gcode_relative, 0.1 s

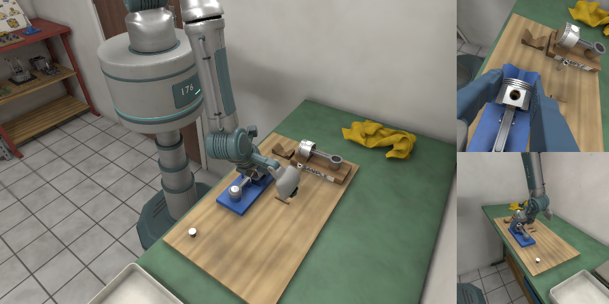R 524 -113 71, 8 62 -78, 100 -6 5, 51. Camera 802 -681 675, -44 62 -65, 83 55 -4

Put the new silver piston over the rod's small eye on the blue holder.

G91 G1 X-0.4 Y-1.6 Z0.0 A0.0 B0.0 C0.0 S41.4
